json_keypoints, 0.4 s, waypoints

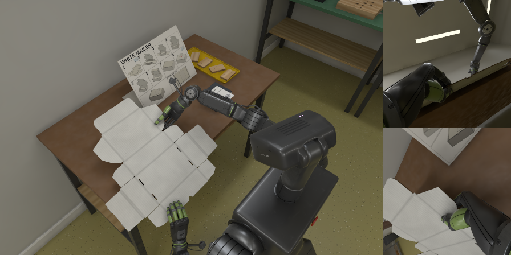R 680 -111 964, 7 96 -27, 53 -27 -80, 0, tips 16 38 124, 21 50 125, 5 50 123, -13 48 122, -28 49 109. L 382 73 823, 85 -51 15, 24 12 -96, 0, tips 15 -39 123, 21 -51 125, 4 -52 125, -13 -51 121, -28 -48 109. Base. Camera -44 455 1984, 44 -49 -76, -75 -66 0
{"right": {"points": [671.4, -226.5, 997.2, 674.9, -108.7, 972.5, 685.6, -114.0, 956.5], "thumb": [15.9, 38.0, 123.6], "index": [21.4, 49.8, 125.5], "middle": [5.3, 49.8, 122.9], "ring": [-12.5, 48.3, 122.4], "little": [-27.7, 48.6, 108.8]}, "left": {"points": [280.7, 134.8, 805.4, 384.5, 74.4, 813.4, 379.8, 72.1, 832.7], "thumb": [14.9, -39.5, 123.4], "index": [20.9, -51.3, 124.7], "middle": [4.5, -52.0, 125.0], "ring": [-13.0, -51.4, 121.1], "little": [-28.3, -48.5, 108.6]}, "base": [0.0, 0.0, 0.000]}

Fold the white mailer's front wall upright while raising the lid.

{"right": {"points": [647.9, -227.1, 995.8, 658.6, -109.4, 972.9, 673.4, -114.8, 960.6], "thumb": [21.3, 78.7, 98.6], "index": [17.3, 21.7, 109.8], "middle": [5.3, 41.8, 118.9], "ring": [-11.4, 42.4, 119.1], "little": [-27.5, 48.5, 108.7]}, "left": {"points": [272.8, 135.2, 854.8, 375.2, 74.6, 836.2, 375.5, 72.4, 856.1], "thumb": [21.2, -78.7, 99.7], "index": [18.9, -29.8, 113.4], "middle": [5.2, -38.9, 118.1], "ring": [-12.2, -47.4, 119.3], "little": [-27.8, -46.5, 107.8]}, "base": [-0.2, -0.5, 0.000]}
